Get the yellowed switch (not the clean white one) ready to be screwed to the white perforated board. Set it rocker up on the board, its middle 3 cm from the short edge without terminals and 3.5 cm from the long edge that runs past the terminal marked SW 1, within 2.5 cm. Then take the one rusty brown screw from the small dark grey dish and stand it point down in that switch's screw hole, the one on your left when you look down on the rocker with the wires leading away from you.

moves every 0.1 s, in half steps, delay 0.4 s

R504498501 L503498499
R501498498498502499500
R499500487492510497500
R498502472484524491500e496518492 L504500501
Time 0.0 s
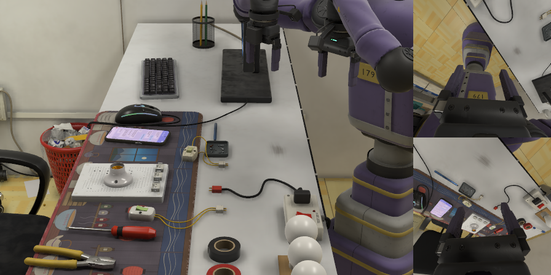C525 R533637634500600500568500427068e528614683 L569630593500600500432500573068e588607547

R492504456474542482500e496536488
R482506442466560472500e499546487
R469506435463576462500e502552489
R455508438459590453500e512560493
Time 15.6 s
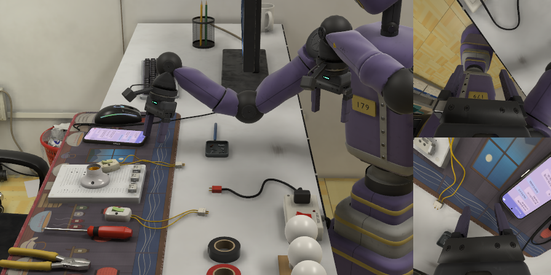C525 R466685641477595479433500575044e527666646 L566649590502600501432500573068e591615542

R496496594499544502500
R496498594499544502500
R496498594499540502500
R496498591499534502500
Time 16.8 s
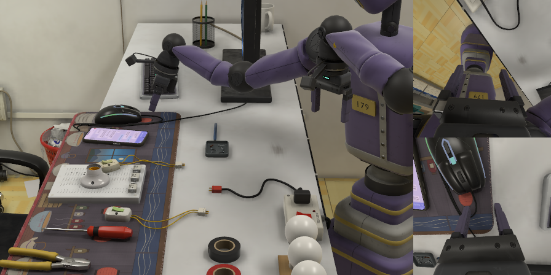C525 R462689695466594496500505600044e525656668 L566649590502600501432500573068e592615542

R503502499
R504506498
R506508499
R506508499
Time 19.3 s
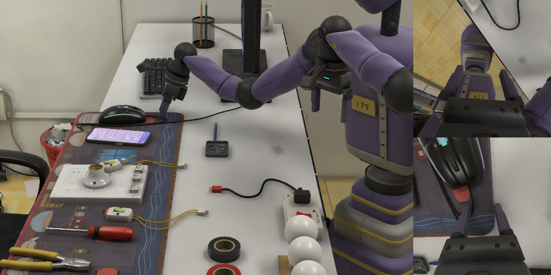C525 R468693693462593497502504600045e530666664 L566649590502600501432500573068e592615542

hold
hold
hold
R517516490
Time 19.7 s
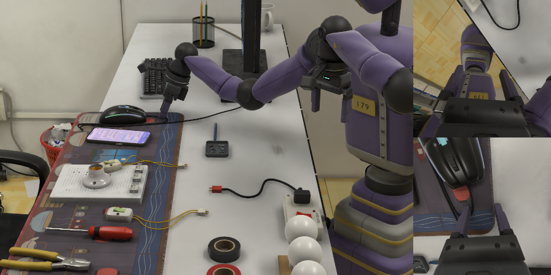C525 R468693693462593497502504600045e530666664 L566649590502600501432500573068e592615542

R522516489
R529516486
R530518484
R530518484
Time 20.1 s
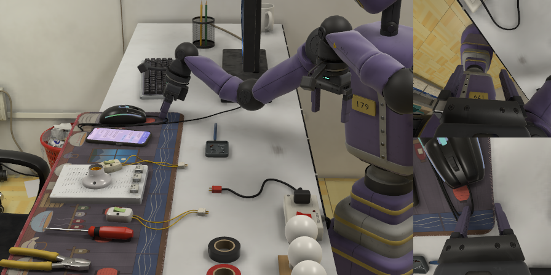C525 R468693693462593497502504600045e530666664 L566649590502600501432500573068e592615542

R536520483
R537520482
R537520482
R537522482
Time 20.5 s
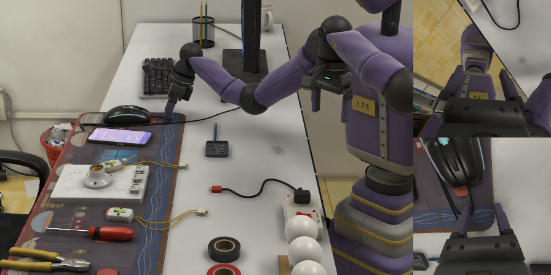C525 R472693693462593497502504600046e532669662 L566649590502600501432500573068e592615542

R535522480
R534522482
R531522483
R527520485
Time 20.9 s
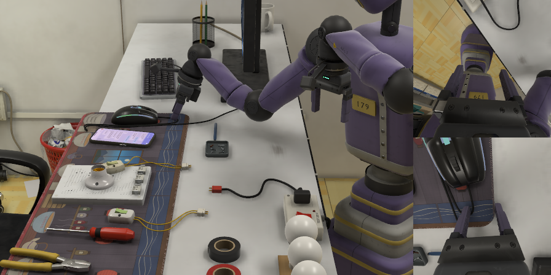C525 R478693691462592497502504600046e535672660 L566649590502600501432500573068e592615542

R523520487
R521520487
hold
hold
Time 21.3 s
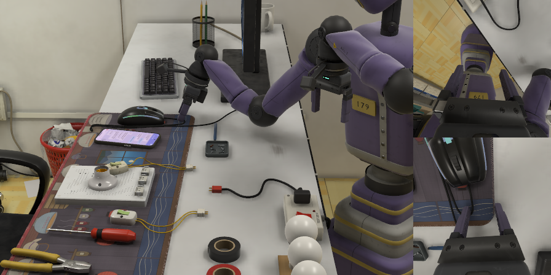C525 R482693689462592497502504600046e537675658 L566649590502600501432500573068e592615542

hold
hold
R509512494500494493507
R507502497
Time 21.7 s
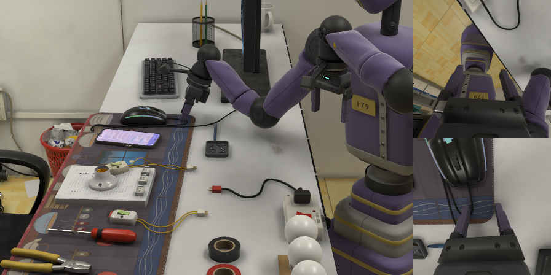C525 R483693689462593497502504600046e538676658 L566649590502600501432500573068e592615542

R506482499
R501460496500494500500e489484517
R493444485498492506500e508488552
R488444465499490509500e520490567
R480464433496486509500e509496526
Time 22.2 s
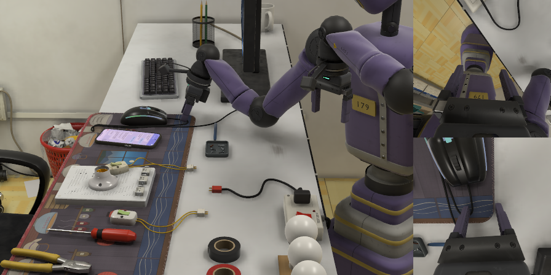C525 R484692689465593496501504600053e537675658 L566649590502600501432500573068e592616542

R472484410494484513500e496506478
R468492401493484517500e492512458
R468492401495482518500e494512455
R468492401495482518500
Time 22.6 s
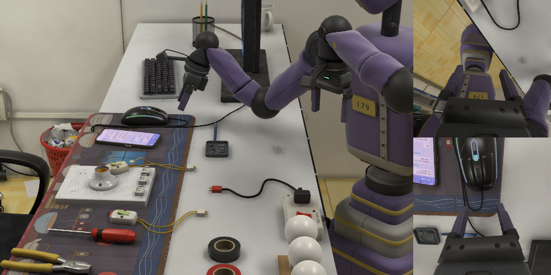C525 R481682683461592494495504600053e539674667 L566649590502600501432500573068e591615542

R468492401494482520500e493508442
R468490401493480522500e492506427
R470490399494480520500e492500412
R470490399494480520500e495494415
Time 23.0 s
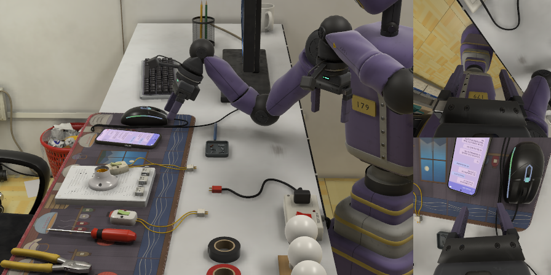C525 R474681661452586486481506598053e538676661 L566649590502600501432500573068e591615542

R470490399494482520500e498490421
R470490399495484518500e498488436
R470490399496484517500
R471490400496484517500
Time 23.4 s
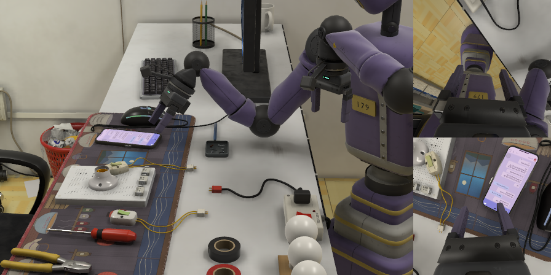C525 R466679640443578475467506594053e537677645 L566649590502600501432500573068e591615542

R471490400496486517500
R472490403497490512500
R473492404497494508500
R472498418
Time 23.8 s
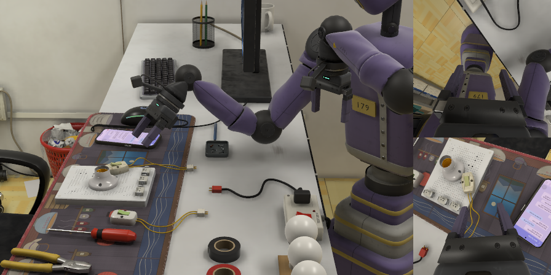C525 R458678617438570465454504589053e536674632 L566649590502600501432500573068e591615542

R470504434
R476508457
R484510477
R492504490
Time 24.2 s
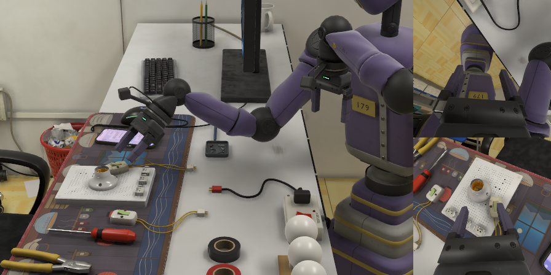C525 R451677596435565460448502586053e534669623 L566649590502600501432500573068e591615542

hold
R504496501
hold
hold
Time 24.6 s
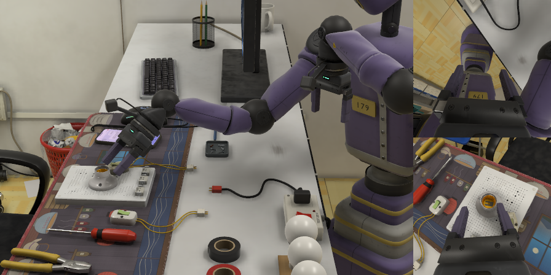C525 R445680588435564459448502586053e530661620 L566649590502600501432500573068e591615542

R499496509499500504500
R491496516500502507500
R488502511501504506500
R486510503
R488512497501500503500
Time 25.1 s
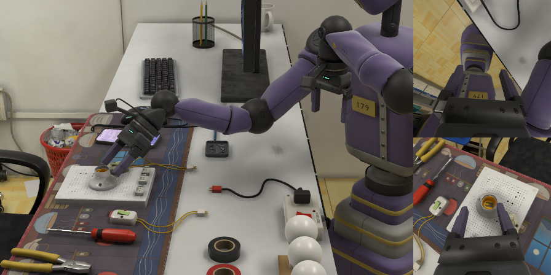C525 R445679588435564459448502586053e530662620 L566649590502600501432500573068e591615542

R492510494
hold
R504500501
R506498502
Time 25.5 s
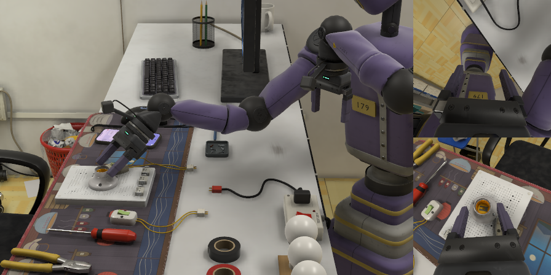C525 R442681590432562461450500586053e529661621 L566649590502600501432500573068e591615542

hold
hold
hold
R504496501500500500477
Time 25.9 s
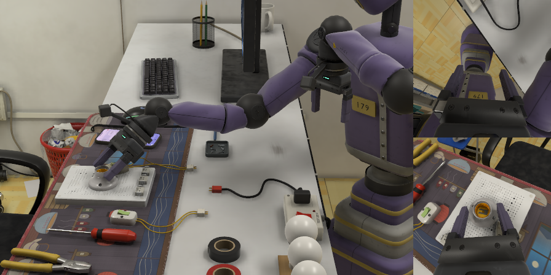C525 R440683589432561460450499586053e528659622 L566649590502600501432500573068e591615542

hold
hold
hold
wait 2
R511498502500500500496
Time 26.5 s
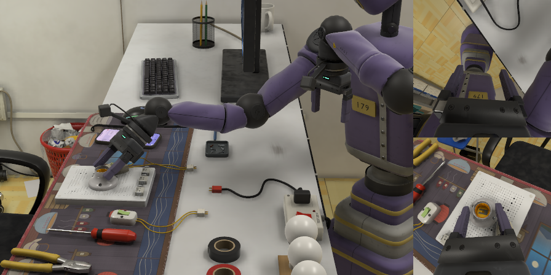C525 R440683589432561460450500586033e527659622 L566649590502600501432500573068e591615542

R519498504
R528498505
R531498504
R528498505
R528498505
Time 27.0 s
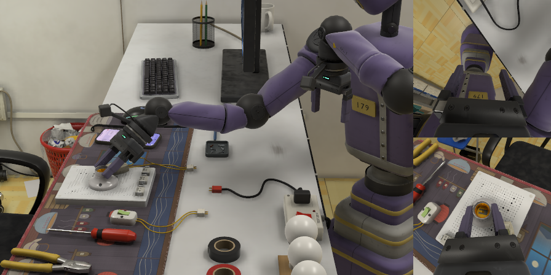C525 R441683589432561460450499586033e529661621 L566649590502600501432500573068e591615542

R521498505e514506490
R511498502
hold
hold
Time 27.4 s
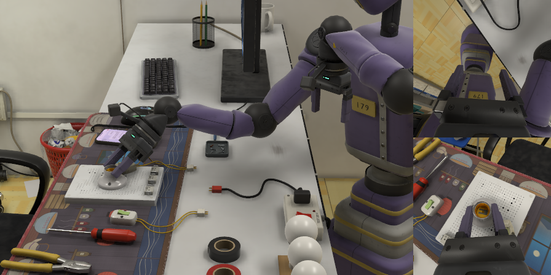C525 R447683590432561460450499586033e534666620 L566649590502600501432500573068e591615542

hold
hold
R504498501500500500514
R504498501500500500511
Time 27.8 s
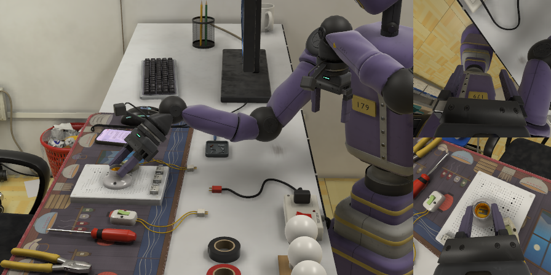C525 R448683590432561460450500586033e535667619 L566649590502600501432500573068e591615542

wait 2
R509494504
R519490511
R525486520500496500500
R525486531500488500500
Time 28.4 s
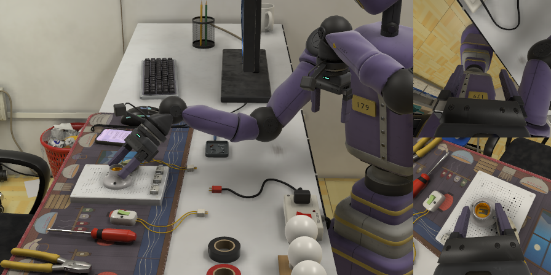C525 R448683590432561460449500586044e535667619 L566649590502600501432500573068e591615542

R518490541501478498500
R506494548501468498500
R497500544501470498500
R494508537501480498500
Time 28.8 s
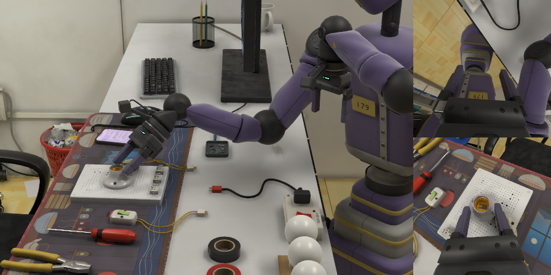C525 R451681593432562460448500586044e537669620 L566649590502600501432500573068e591615542

R497516525500488500500
R500522510
R502522501
R501520498
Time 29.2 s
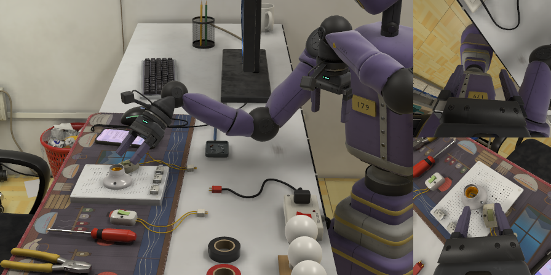C525 R453680602442563447432500574044e533670628 L566649590502600501432500573068e591615542

R501514498
R503506499
hold
hold
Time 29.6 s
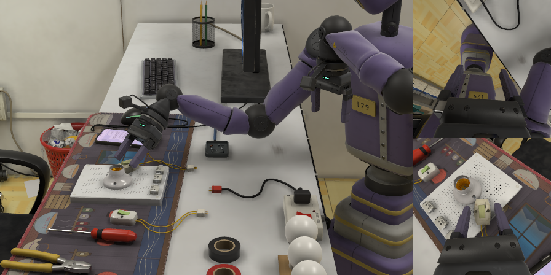C525 R452685605445563444428500570044e532670631 L566649590502600501432500573068e591615542

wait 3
R503496499
hold
hold
R502498501500500500460
R502498501500500500460
R504496501500500500460
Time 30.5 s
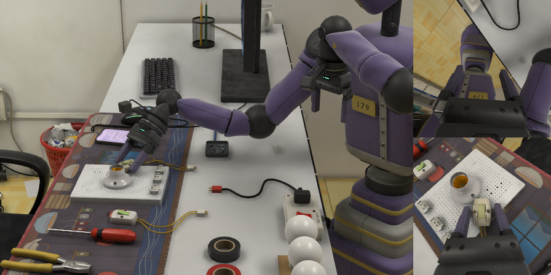C525 R451688605445563444429500570044e533670631 L566649590502600501432500573068e591615542

R504496501500500500461
R504496501
R506484499
R507468500500502500500
R511452505500506500500
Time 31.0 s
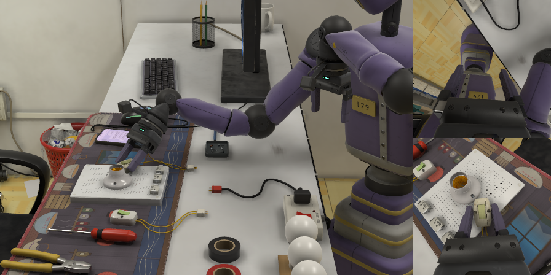C525 R451688605445563444429500570034e532670631 L566649590502600501432500573068e591615542

R517442511502512501500
R521438522500520500500
R523436530499526502500
R523438533500528500500
